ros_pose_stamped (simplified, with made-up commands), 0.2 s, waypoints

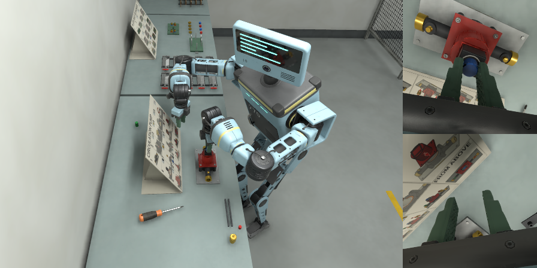R 448 -221 124, 0 0 -100, -85 -52 0, 34. L 422 12 139, 0 -1 -100, 30 95 0, 19. Base. Camera 1012 868 1260, -38 -60 -70, -86 50 4
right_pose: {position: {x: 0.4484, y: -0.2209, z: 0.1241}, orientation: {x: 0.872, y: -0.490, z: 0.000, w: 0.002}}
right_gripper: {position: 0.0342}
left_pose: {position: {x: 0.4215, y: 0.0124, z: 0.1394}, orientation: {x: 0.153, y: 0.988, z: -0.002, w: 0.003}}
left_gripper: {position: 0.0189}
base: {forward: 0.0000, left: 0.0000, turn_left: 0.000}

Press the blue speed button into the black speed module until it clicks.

right_pose: {position: {x: 0.4497, y: -0.2213, z: 0.1235}, orientation: {x: 0.872, y: -0.490, z: -0.001, w: 0.002}}
left_pose: {position: {x: 0.4216, y: 0.0124, z: 0.1244}, orientation: {x: 0.153, y: 0.988, z: -0.001, w: -0.001}}
left_gripper: {position: 0.0098}
base: {forward: 0.0001, left: 0.0002, turn_left: 0.000}
